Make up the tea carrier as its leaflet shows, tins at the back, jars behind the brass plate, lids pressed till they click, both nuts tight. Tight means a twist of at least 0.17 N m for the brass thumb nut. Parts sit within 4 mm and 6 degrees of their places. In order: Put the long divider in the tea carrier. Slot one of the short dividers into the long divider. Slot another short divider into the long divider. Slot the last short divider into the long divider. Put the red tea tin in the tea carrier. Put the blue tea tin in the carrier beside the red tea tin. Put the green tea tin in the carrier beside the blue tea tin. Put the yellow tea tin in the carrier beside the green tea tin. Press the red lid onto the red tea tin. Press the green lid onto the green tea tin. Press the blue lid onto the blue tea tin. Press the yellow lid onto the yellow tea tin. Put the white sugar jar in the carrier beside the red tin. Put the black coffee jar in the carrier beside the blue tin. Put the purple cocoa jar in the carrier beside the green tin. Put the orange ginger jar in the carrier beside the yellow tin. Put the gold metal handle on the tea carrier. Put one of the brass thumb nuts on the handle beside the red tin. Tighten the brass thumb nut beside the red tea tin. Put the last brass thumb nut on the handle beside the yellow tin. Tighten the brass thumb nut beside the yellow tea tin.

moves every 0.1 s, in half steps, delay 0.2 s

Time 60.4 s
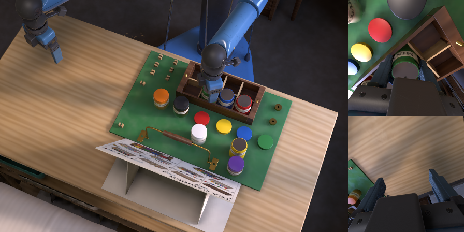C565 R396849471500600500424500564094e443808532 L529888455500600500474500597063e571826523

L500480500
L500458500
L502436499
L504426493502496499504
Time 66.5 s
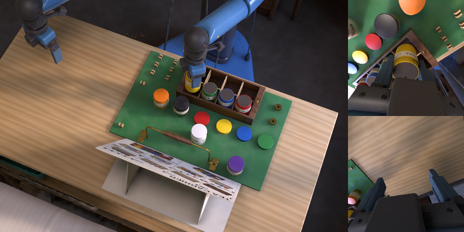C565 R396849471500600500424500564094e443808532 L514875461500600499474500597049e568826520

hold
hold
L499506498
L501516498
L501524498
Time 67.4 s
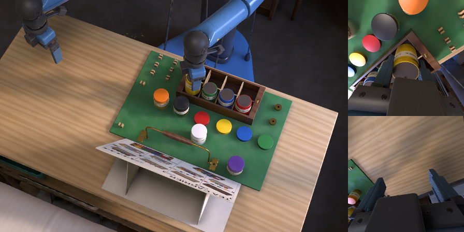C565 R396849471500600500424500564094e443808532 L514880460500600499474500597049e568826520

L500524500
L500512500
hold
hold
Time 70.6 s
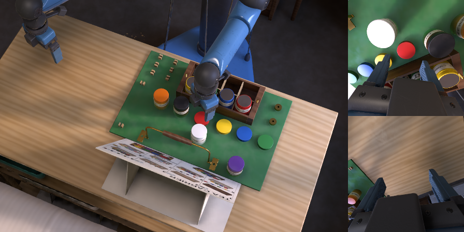C565 R396849471500600500424500564094e443808532 L522883435500600500450500587065e561823505

L499530502
L499542502
L500550500
L500552500
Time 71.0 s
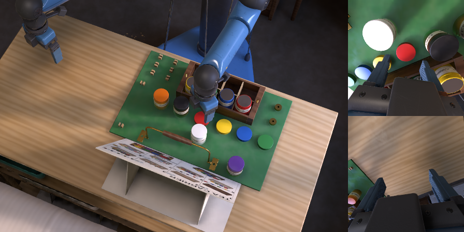C565 R396849471500600500424500564094e443808532 L522888435500600500450500587065e561823505

L500550500
L500540500
L502526501
L502512501
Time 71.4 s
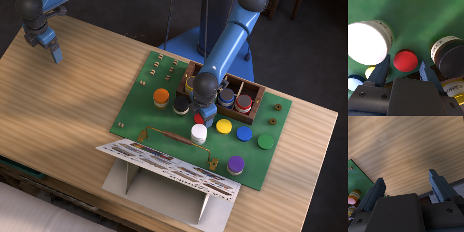C565 R396849471500600500424500564094e443808532 L522899435500600500450500587065e560823504

hold
hold
L500500500499498498477
hold
L498498501500500500500
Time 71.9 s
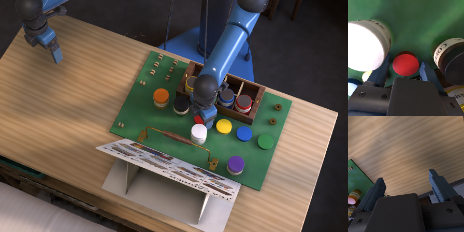C565 R396849471500600500424500564094e443808532 L522902435500600500450500587065e560822503

hold
hold
hold
hold
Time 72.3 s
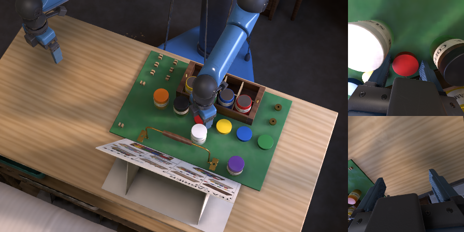C565 R396849471500600500424500564094e443808532 L522902435500600500450500587055e560822503

L502500499
hold
L500500500
hold
L500496500
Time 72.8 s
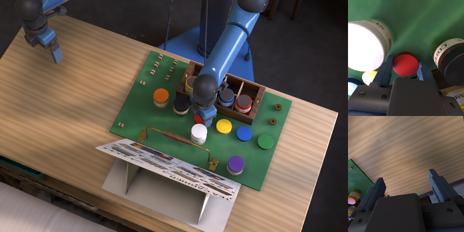C565 R396849471500600500424500564094e443808532 L522902435500600500450500587052e560822503

L500478500
L500456500
L505430503500502500500
L516410504500506500500
L537408506500512500500
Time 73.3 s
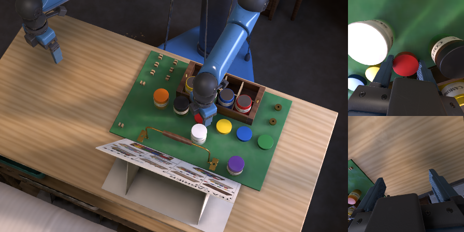C565 R396849471500600500424500564094e443808532 L522897435500600500450500587052e560823504

L560418513502518499500
L581442517502526499500
L597466521501532498500
L601484520501532498500
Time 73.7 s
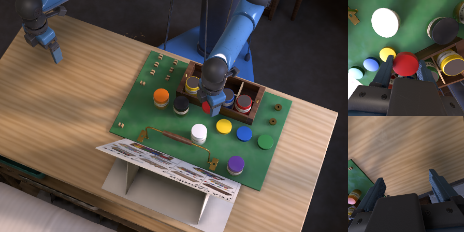C565 R395849471500600500424500564094e443808532 L530877437500600499458500591052e564824509

L592496518499530498500
L571502516499522498500
L546502510499514498500
L524500504499508498500
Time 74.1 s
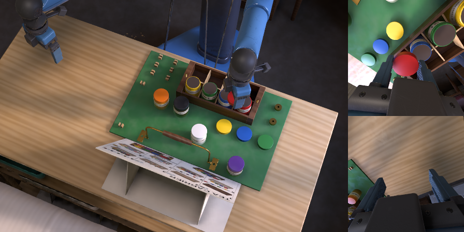C565 R396849471500600500424500564094e443808532 L551873441500600500480500598052e570826518

hold
hold
hold
L501516502
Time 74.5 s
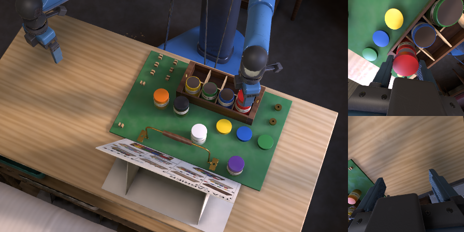C565 R396849471500600500424500564094e443808532 L557873443501600499487501599052e571826521

L501532502501500502500
L501534502
L500528500500500500500
L500524500
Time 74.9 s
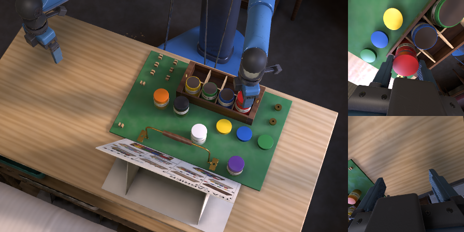C565 R396849471500600500424500564094e443808532 L557876443500600500487500599052e571826521

L500522500
L500518500
L501518502
hold
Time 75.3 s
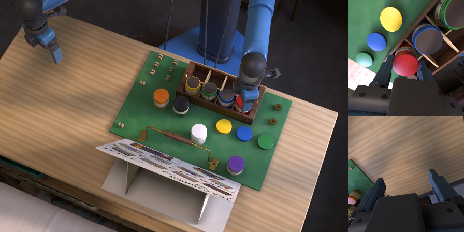C565 R396849471500600500424500564094e443808532 L557882443500600500487500599052e571826521

L500516500
L500508500
L500502500
L501500502
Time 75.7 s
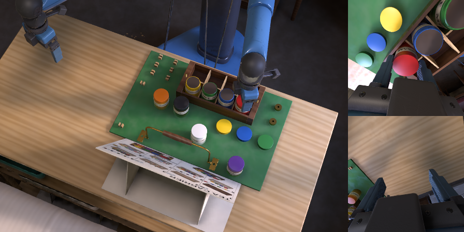C565 R396849471500600500424500564094e443808532 L557882443501600499487501599052e571826521

hold
hold
L500500500500500500514
L500500500502500499509
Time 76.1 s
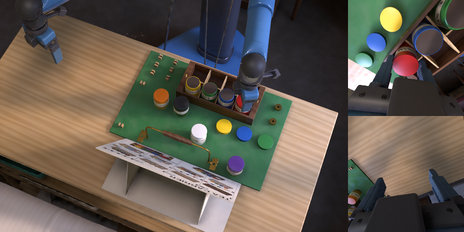C565 R396849471500600500424500564094e443808532 L557882443500600500487500599052e571826522

hold
hold
hold
hold
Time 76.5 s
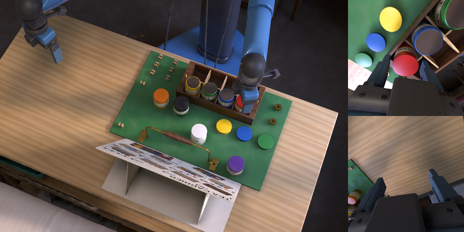C565 R396849471500600500424500564094e443808532 L557882443501600500487500599066e571826521

L500496500
L502482499
L505468495498500501504
L516472475
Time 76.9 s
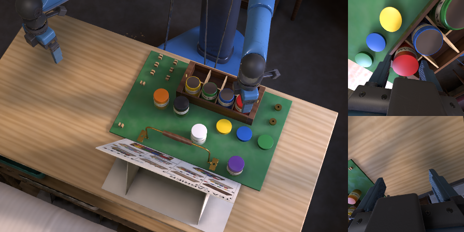C565 R396849471500600500424500564094e443808532 L557882443501600500487500599061e571826521

L529486455
L542498434
L552506419
L555518414
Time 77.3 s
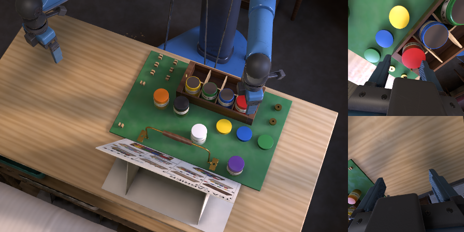C565 R396849471500600500424500564094e443808532 L560877437500600499487501599065e570825517

L550532420500500500500
L539552439
L527564461
L514558482
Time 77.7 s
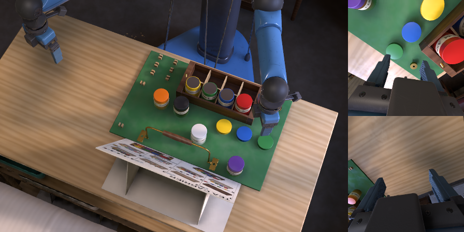C565 R396849471500600500424500564094e443808532 L572881419500600501487499599065e572822499

L505542495
L500522500
hold
hold
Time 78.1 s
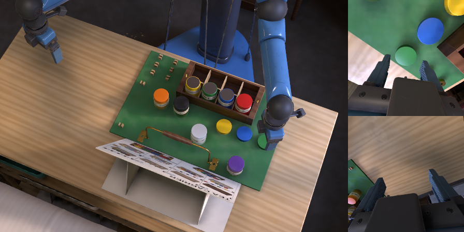C565 R396849471500600500424500564094e443808532 L576893414500600501487499599065e573820492

L498516501
L498532501
L500534500
L500528500
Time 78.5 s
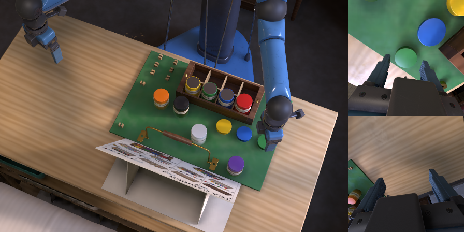C565 R396849471500600500424500564094e443808532 L576896414500600500487500599065e573820492

L500516500
hold
hold
L501500502500500500477
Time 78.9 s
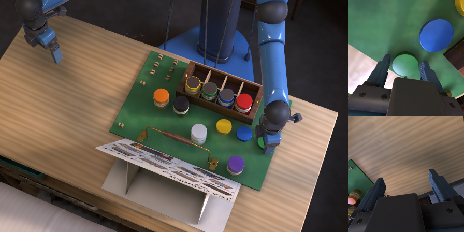C565 R396849471500600500424500564094e443808532 L576902414500600500487500599065e573819490

hold
hold
hold
L500498500
hold
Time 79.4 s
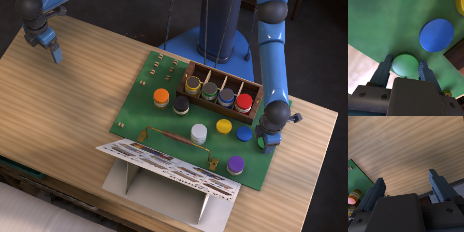C565 R396849471500600500424500564094e443808532 L576902414500600500487500599053e573819490

hold
hold
L500482500
L500460500
L499438502
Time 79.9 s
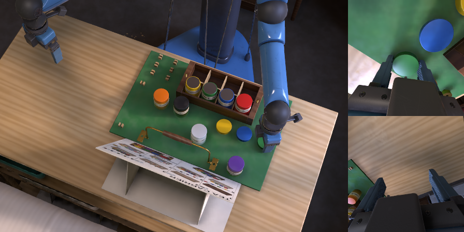C565 R396849471500600500424500564094e443808532 L576902414500600500487500599052e573819490

L493420506
L480414518
L467418530
L450436545
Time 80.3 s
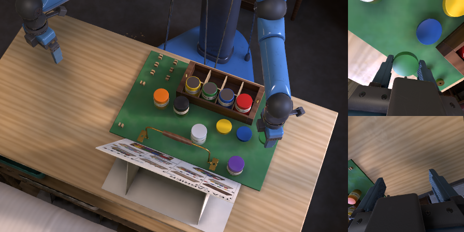C565 R396849471500600500424500564094e443808532 L575889414500600500487500599052e572821494

L436454555
L428474563
L427490566
L425498566
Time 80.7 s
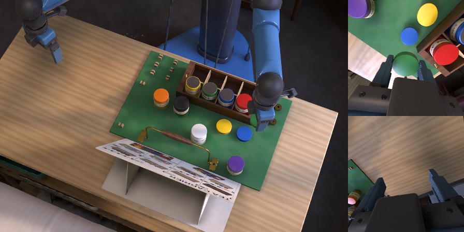C565 R396849471500600500424500564094e443808532 L564874423500600499487501599052e570823503

L425500566
L424502565
L424502565
L430500563
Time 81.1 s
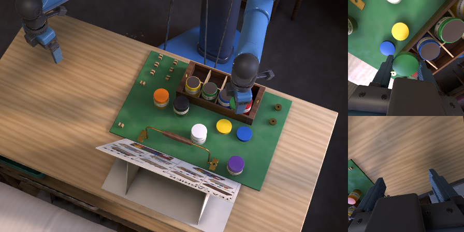C565 R396849471500600500424500564094e443808532 L548872438501600500487500599052e569825514

L437500557
L451502541
L468502527
L485500514
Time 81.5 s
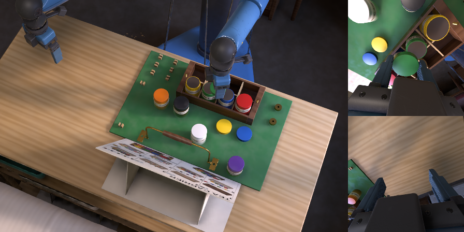C565 R396849471500600500424500564094e443808532 L532872451501600500487501599052e570826521

hold
L500500500
hold
L500502500
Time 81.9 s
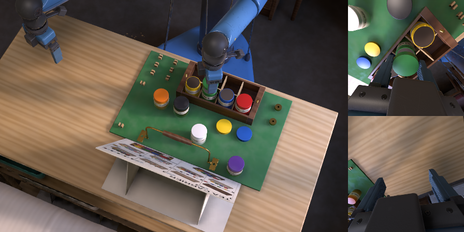C565 R396849471500600500424500564094e443808532 L528873455500600500487500599052e570826522

L500516500
L502530501
L502532501
L502528499
